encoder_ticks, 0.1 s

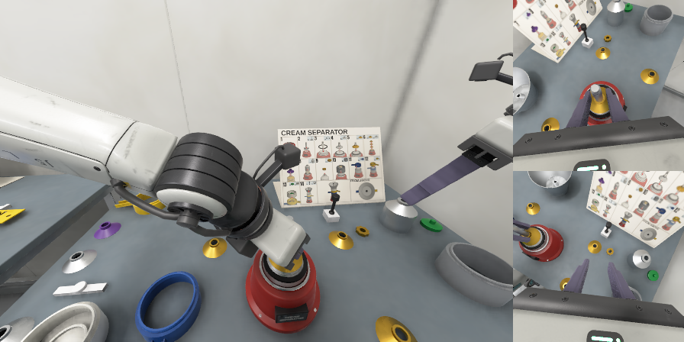R joints 129 76 -92 111 -73 96 13, 426 -342 1010, 37 17 -91, 43 -90 0, 46. L joints 133 18 -109 121 -87 44 57, 391 -78 922, 37 -44 -82, -77 -64 0, 36. Torso joints 210. Base. Camera 161 -5 1208, 89 -5 -46, -5 -100 0
3510,2918,1005,3307,1215,3142,2195,46,3557,2251,807,3425,1061,2554,2701,36,210,0,0,2048

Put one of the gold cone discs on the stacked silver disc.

3510,2918,1006,3307,1215,3142,2195,46,3558,2251,808,3425,1062,2554,2700,50,210,0,0,2048
